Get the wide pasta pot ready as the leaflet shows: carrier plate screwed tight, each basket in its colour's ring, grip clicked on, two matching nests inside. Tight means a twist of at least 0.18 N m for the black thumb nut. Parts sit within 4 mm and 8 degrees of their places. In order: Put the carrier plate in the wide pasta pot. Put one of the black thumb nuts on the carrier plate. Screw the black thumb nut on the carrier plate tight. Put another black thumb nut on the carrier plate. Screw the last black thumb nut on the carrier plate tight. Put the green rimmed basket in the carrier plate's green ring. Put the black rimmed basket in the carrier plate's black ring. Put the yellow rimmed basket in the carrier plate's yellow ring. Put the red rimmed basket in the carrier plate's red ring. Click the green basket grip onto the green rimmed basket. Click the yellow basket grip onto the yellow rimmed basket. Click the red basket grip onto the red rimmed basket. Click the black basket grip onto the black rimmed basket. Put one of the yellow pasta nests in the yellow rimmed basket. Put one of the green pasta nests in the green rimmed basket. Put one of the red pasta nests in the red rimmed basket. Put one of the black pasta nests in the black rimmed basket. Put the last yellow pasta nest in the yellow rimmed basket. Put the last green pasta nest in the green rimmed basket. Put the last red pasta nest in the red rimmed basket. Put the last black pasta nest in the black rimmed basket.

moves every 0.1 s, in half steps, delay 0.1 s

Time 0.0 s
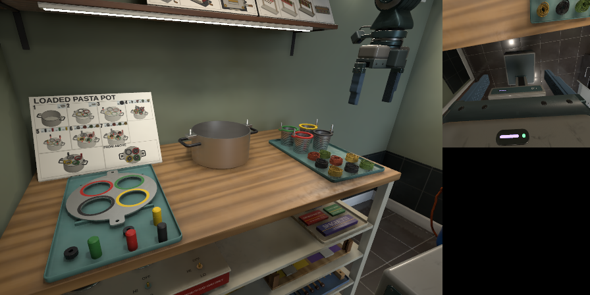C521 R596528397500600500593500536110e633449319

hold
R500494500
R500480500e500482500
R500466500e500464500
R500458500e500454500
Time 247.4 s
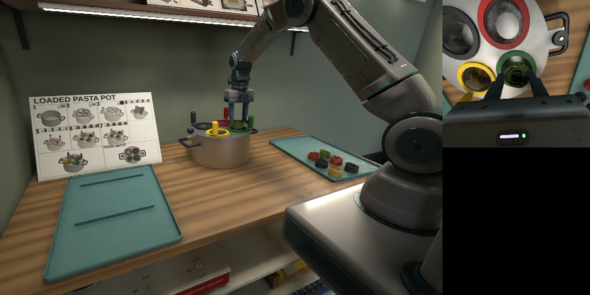C521 R519567479500600500590500543049e551471406

R500500500
hold
R497502499
R500504500
R501510502
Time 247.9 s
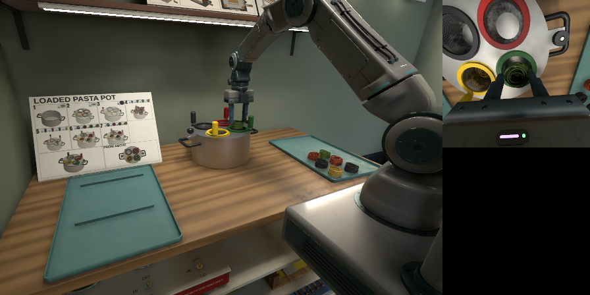C521 R519567479500600500590500543049e551471406

R501516502
R500518500
R500518500
R500514500
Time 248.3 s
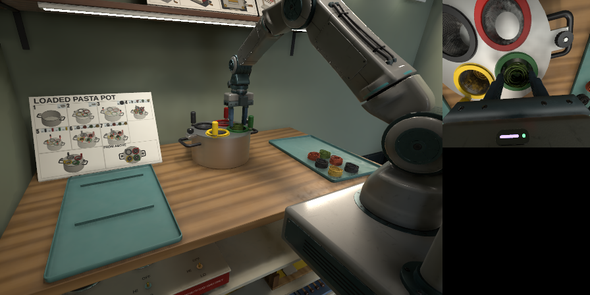C521 R519571479500600500590500543049e551473407

R501510502
hold
R502502499
hold
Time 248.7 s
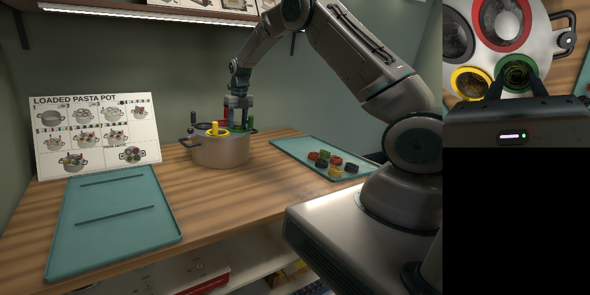C521 R519572479500600500590500543049e550473407

hold
hold
R500500500500500500515
R500500500500500500511
hold
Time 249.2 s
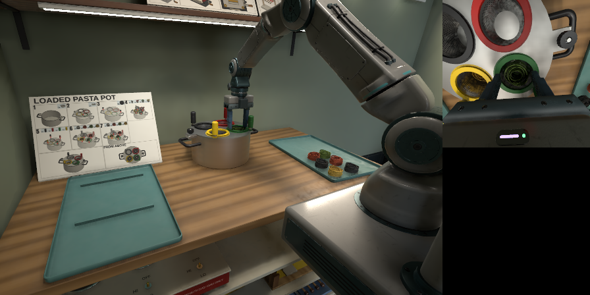C521 R519572479500600500590500543060e550473407

hold
R500498500
R500494500
R500488500
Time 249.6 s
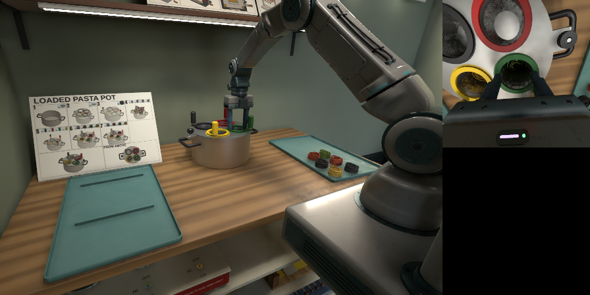C521 R519572479500600500590500543060e550473407

R500484500
R500486500
hold
hold
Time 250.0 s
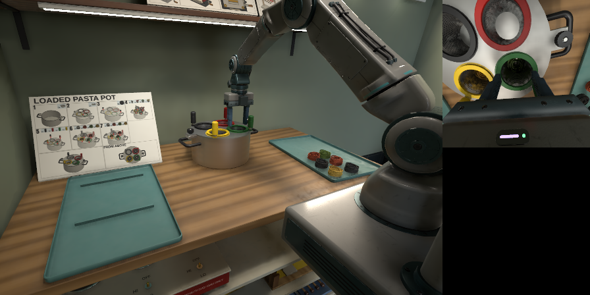C521 R519569479500600500590500543060e551472407

hold
R500482500
R504460500
R520434499500502500500
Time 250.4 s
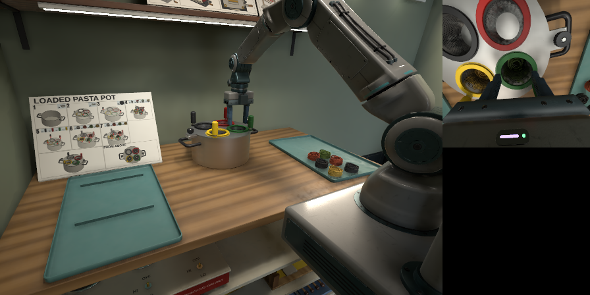C521 R519566479500600500590500543060e552471406

R540424496500504500504
R571438495500508500500
R593464490500514500503e541460474
R607488491498518501500e541466478
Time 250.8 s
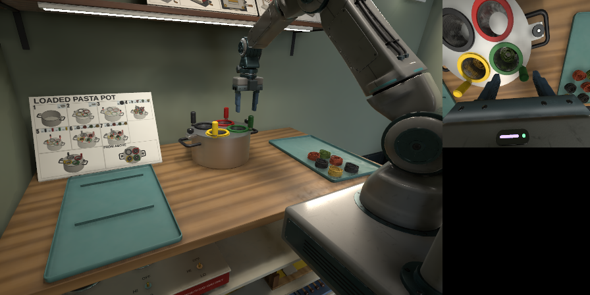C521 R532553478500600501593500537067e560462401

R608500490498520501500
R609510491500522500500
R608518490500522500500
R606522489499522498500
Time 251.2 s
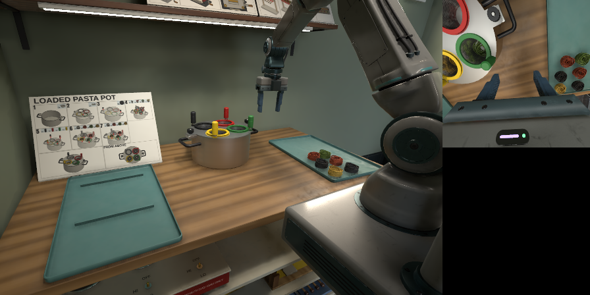C521 R554555476499600501597501523067e568457398

R607524491499522498500
R607526492500522500500
R607530491500522500500
R607534491500522500500
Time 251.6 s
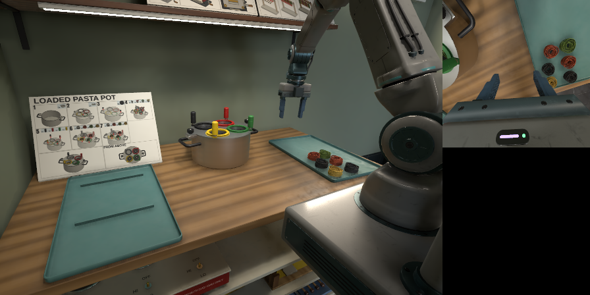C521 R577561474499600501600501507067e575455399

R603538492499522498500
R602540491499522498500
R600542491500522500500
R598546492500522500500
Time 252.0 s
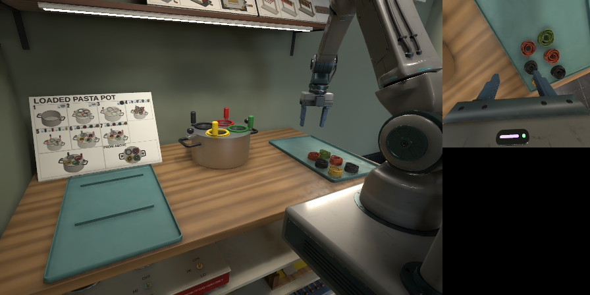C521 R598569473499600500600501491067e581457404

R598550492500522500500
R594556492500520500500
R588558493502516499500e530530543
R571556495502510499500
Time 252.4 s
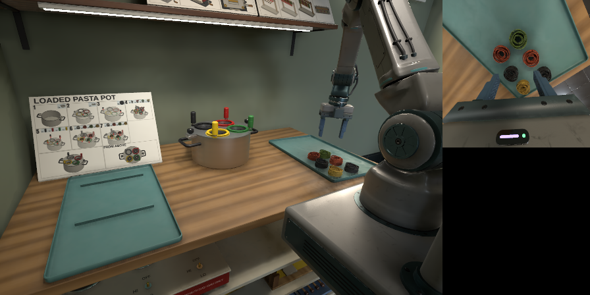C521 R617580471499600500597501477067e588462413

R549552496
R526540499500502500500
R513526498
R502512499
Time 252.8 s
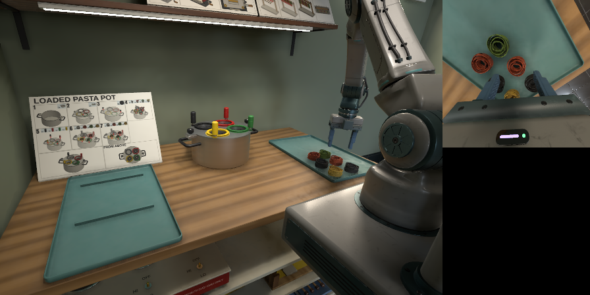C521 R625589471499600501597501475067e592466418

hold
hold
hold
R498512501
R499526503
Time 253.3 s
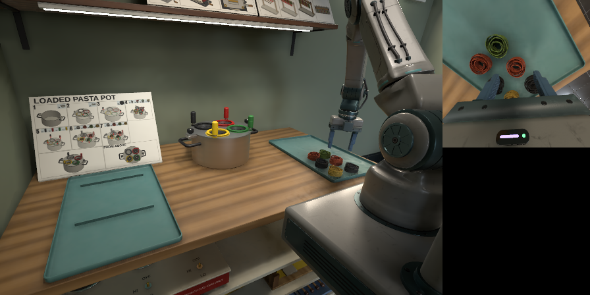C521 R624590471499600501597501475067e592467419

R501536502
R501538502
R500536500
R500530500
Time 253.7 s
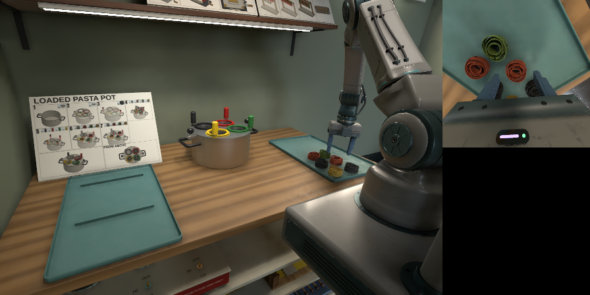C521 R624597471499600500597501475067e594471423

R500522500
R500516500
R500508500
hold
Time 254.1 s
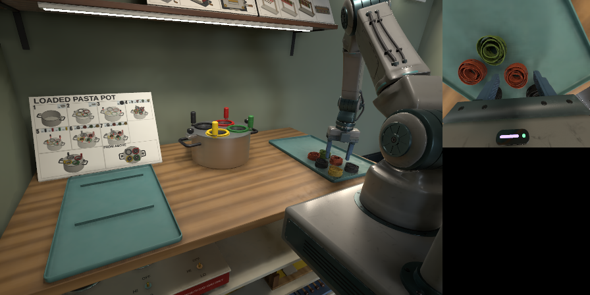C521 R624601471499600501597501475067e595473425

hold
R500500500499500498460
R500500500499500498460
R500500500500500500460
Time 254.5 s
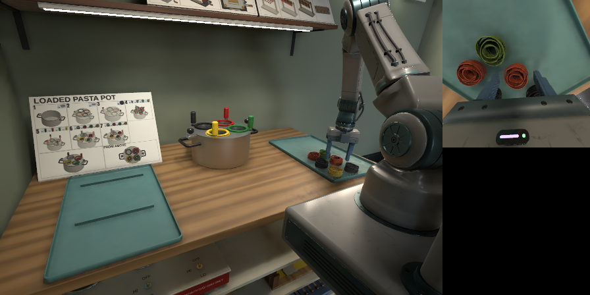C521 R624602471500600500597500475067e594473425

hold
hold
hold
R498500501500500500460
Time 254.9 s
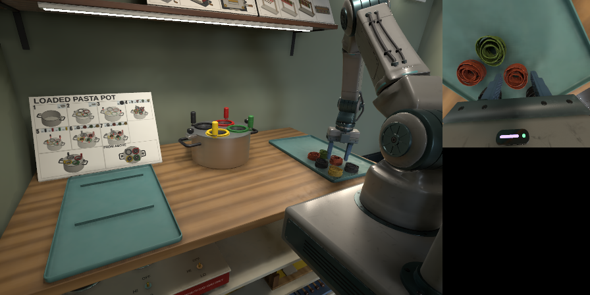C521 R625601471500600500597500475050e594473425

R500500500500500500490
R500498500500500500490
R499482498500500500490
R494460501
R472436507500498500500
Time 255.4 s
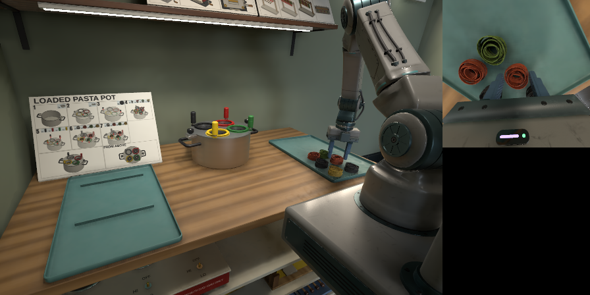C521 R624598471500600501597500475050e593471423

R446424513500494500500
R425428519500490500500
R412438520500486500500
R408448525500484500500
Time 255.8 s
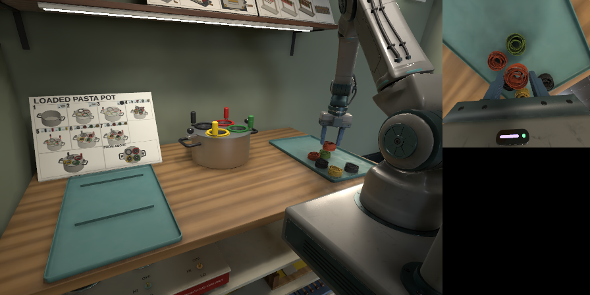C521 R610583475500600501598500481050e585464415

R403452525500482500500
R401456526500480500500
R400458524498480501500
R399464525498480501500
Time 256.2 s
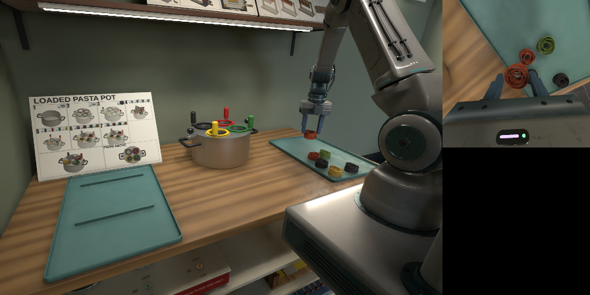C521 R590574479500600500600500495050e577462410

R397468526500480500500e457506490
R396470524500480500500
R396470524500480500500
R396472524500480500500
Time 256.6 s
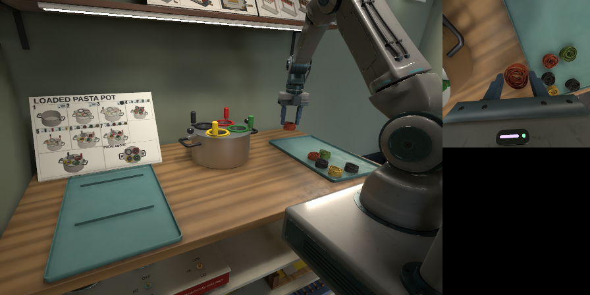C521 R568567484500600500600500509050e569464408

R395476526501480502500
R394478525501480502500
R394480525500480500500
R394482525500480500500
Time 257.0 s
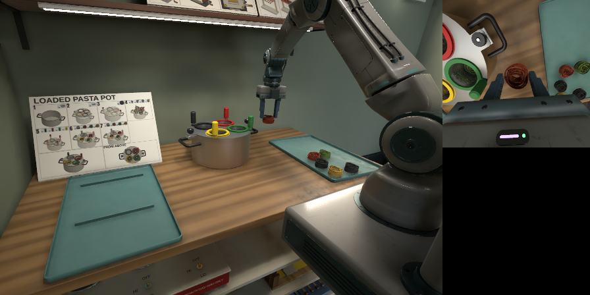C521 R546562490500600500597500524050e561469410

R395486526500480500500
R395488526501480502500
R393492527501482502500
R395498526500484500500
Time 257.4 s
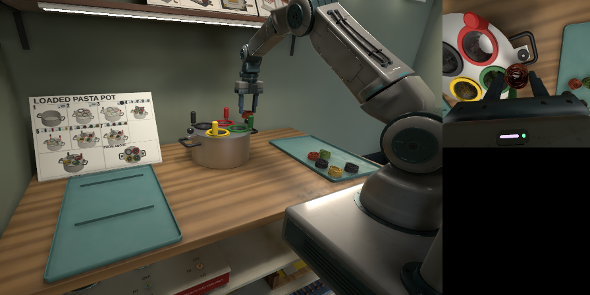C521 R524559495500600500593500537050e554478415

R399508527500488500500
R417522520501492502500
R441530515
R469530509
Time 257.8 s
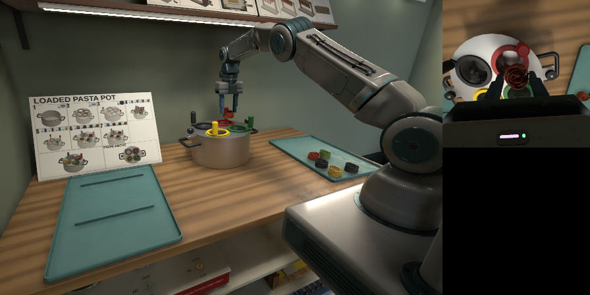C521 R507563499500600500590500543050e547494421

R488524503
R498512501
hold
R500500500
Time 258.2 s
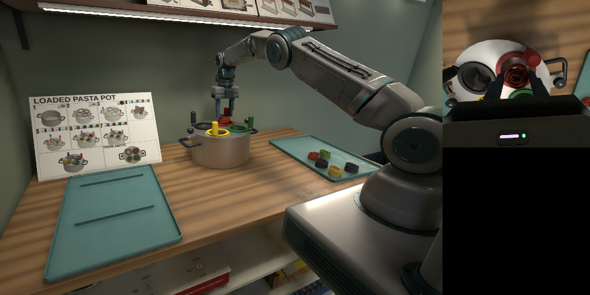C521 R505567500499600500590501543050e546496422

hold
R499500498
hold
R500502500
R500506500
R500512500
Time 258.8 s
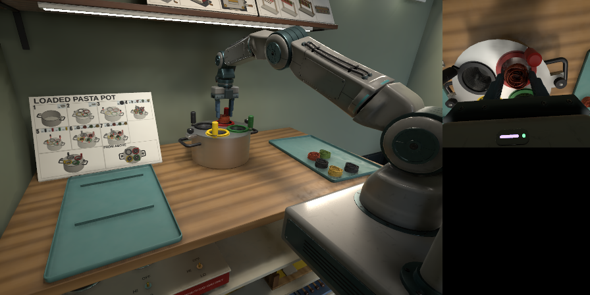C521 R505567500499600500590500543050e546496422

R499516498
R500518500
R500518500
R500514500
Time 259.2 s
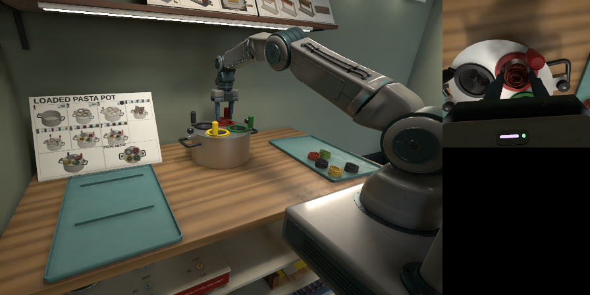C521 R505571500499600500590500543050e545497422

R500510500
hold
hold
hold
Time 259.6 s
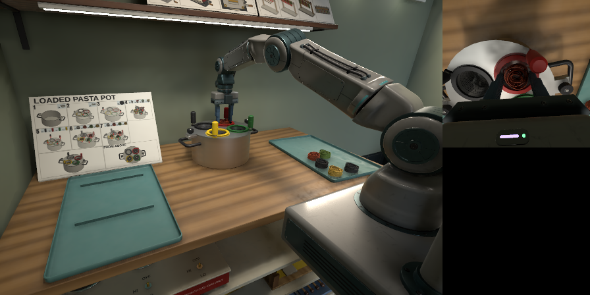C521 R505572500499600500590500543050e545498423

R502500499500500500515
R500500500500500500510
R500500500
hold
hold
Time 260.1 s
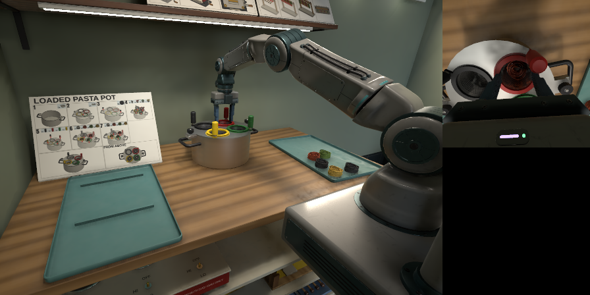C521 R505572499499600500590500543060e545498423

R500494500
R500490500
R500486500
R502486499
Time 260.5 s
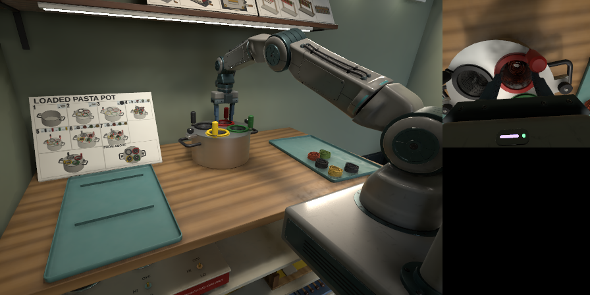C521 R505571499499600500590500543060e545497422

hold
hold
hold
hold
hold
